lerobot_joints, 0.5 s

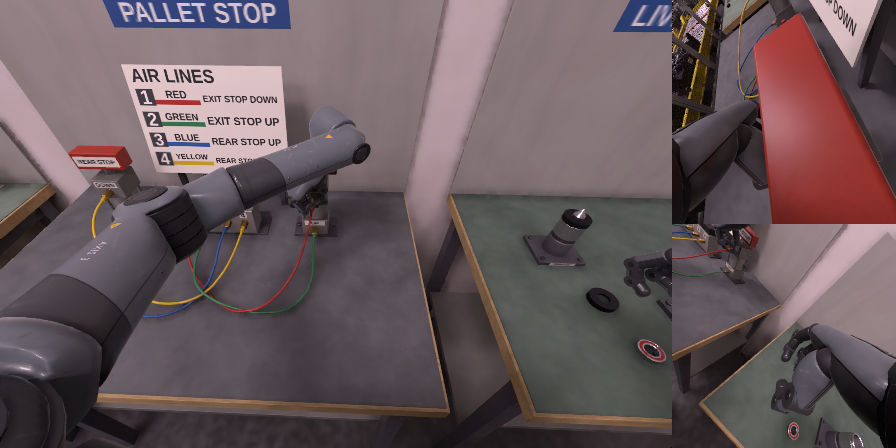R joints 5 39 28 138 65 -108 -1, 431 -346 270, 0 1 -100, 90 44 1, 15, tips 17 24 108, 26 68 109, 6 44 75, -13 40 67. L joints 66 36 -57 68 65 -111 158, 660 210 133, 13 -25 -96, 47 -84 28, 1, tips 16 -33 107, 25 -57 109, 6 -45 64, -14 -43 57. Torso joints 711. Base. Head 14 44. Camera 129 20 620, 70 17 -69, 24 -97 0
{"right_j1.pos": 5.3, "right_j2.pos": 38.6, "right_j3.pos": 27.8, "right_j4.pos": 138.2, "right_j5.pos": 65.5, "right_j6.pos": -108.2, "right_j7.pos": -0.6, "right_grip.pos": 16, "right_thumb_x.pos": 17.3, "right_thumb_y.pos": 24.4, "right_thumb_z.pos": 107.7, "right_index_x.pos": 25.9, "right_index_y.pos": 68.4, "right_index_z.pos": 108.9, "right_middle_x.pos": 5.6, "right_middle_y.pos": 43.6, "right_middle_z.pos": 74.9, "right_ring_x.pos": -13.1, "right_ring_y.pos": 40.1, "right_ring_z.pos": 66.8, "left_j1.pos": 65.9, "left_j2.pos": 36.2, "left_j3.pos": -56.8, "left_j4.pos": 68.2, "left_j5.pos": 65.1, "left_j6.pos": -111.0, "left_j7.pos": 158.4, "left_grip.pos": 1, "left_thumb_x.pos": 16.2, "left_thumb_y.pos": -33.3, "left_thumb_z.pos": 107.0, "left_index_x.pos": 24.8, "left_index_y.pos": -57.1, "left_index_z.pos": 109.4, "left_middle_x.pos": 5.6, "left_middle_y.pos": -44.6, "left_middle_z.pos": 63.7, "left_ring_x.pos": -13.6, "left_ring_y.pos": -43.3, "left_ring_z.pos": 56.5, "t1.pos": 710.8, "forward.pos": 0.0, "left.pos": 0.0, "turn_left.pos": 0.0, "pan.pos": 13.9, "tilt.pos": 43.9}

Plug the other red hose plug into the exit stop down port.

{"right_j1.pos": 5.3, "right_j2.pos": 38.7, "right_j3.pos": 27.7, "right_j4.pos": 138.1, "right_j5.pos": 65.4, "right_j6.pos": -108.2, "right_j7.pos": -0.6, "right_grip.pos": 16, "right_thumb_x.pos": 17.3, "right_thumb_y.pos": 24.2, "right_thumb_z.pos": 107.7, "right_index_x.pos": 25.8, "right_index_y.pos": 68.5, "right_index_z.pos": 108.9, "right_middle_x.pos": 5.6, "right_middle_y.pos": 43.6, "right_middle_z.pos": 75.0, "right_ring_x.pos": -13.2, "right_ring_y.pos": 40.1, "right_ring_z.pos": 67.1, "left_j1.pos": 66.8, "left_j2.pos": 35.6, "left_j3.pos": -57.0, "left_j4.pos": 66.3, "left_j5.pos": 64.9, "left_j6.pos": -110.7, "left_j7.pos": 157.3, "left_grip.pos": 0, "left_thumb_x.pos": 21.0, "left_thumb_y.pos": -47.1, "left_thumb_z.pos": 100.6, "left_index_x.pos": 23.8, "left_index_y.pos": -42.6, "left_index_z.pos": 100.1, "left_middle_x.pos": 5.6, "left_middle_y.pos": -44.6, "left_middle_z.pos": 63.8, "left_ring_x.pos": -13.5, "left_ring_y.pos": -43.4, "left_ring_z.pos": 56.5, "t1.pos": 710.9, "forward.pos": 0.1, "left.pos": 0.0, "turn_left.pos": 0.0, "pan.pos": 13.8, "tilt.pos": 43.9}
